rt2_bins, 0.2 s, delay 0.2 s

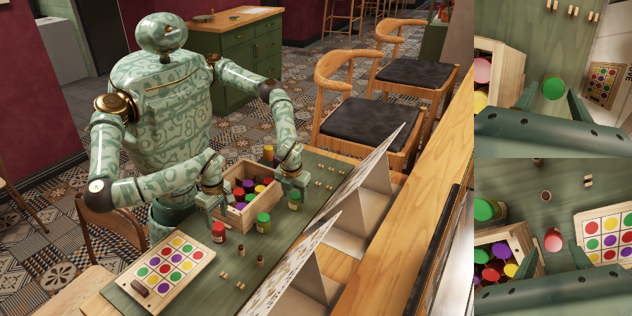R 463 -207 102, 0 0 -100, 0 -100 0, 58. L 589 54 73, 0 21 -98, 100 0 0, 58. Base. Camera 1014 -724 813, -55 63 -55, 78 62 -7

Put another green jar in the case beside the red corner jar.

0 128 128 128 128 128 128 121 128 128 128 128 128 128 184 128 128 128
